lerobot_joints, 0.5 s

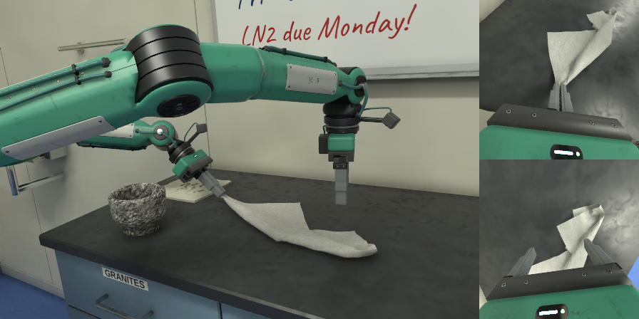R joints -62 124 37 49 121 -80 -122, 635 -699 947, 0 0 -100, -97 -26 0, 100. L joints 87 -20 -101 40 -60 40 -34, 665 -365 891, 10 -71 -69, -99 -16 2, 2. Torso joints 556. Camera -113 -935 1228, 81 52 -26, 52 -85 -8
{"right_j1.pos": -61.5, "right_j2.pos": 124.3, "right_j3.pos": 37.1, "right_j4.pos": 49.0, "right_j5.pos": 121.0, "right_j6.pos": -79.9, "right_j7.pos": -121.7, "right_grip.pos": 91, "left_j1.pos": 86.7, "left_j2.pos": -20.3, "left_j3.pos": -100.7, "left_j4.pos": 39.6, "left_j5.pos": -59.9, "left_j6.pos": 40.1, "left_j7.pos": -34.0, "left_grip.pos": 2, "t1.pos": 556.4}

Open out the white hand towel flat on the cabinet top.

{"right_j1.pos": -61.7, "right_j2.pos": 124.1, "right_j3.pos": 36.8, "right_j4.pos": 50.1, "right_j5.pos": 119.4, "right_j6.pos": -78.2, "right_j7.pos": -124.1, "right_grip.pos": 69, "left_j1.pos": 86.7, "left_j2.pos": -20.3, "left_j3.pos": -100.7, "left_j4.pos": 39.6, "left_j5.pos": -59.9, "left_j6.pos": 40.1, "left_j7.pos": -34.1, "left_grip.pos": 0, "t1.pos": 556.4}
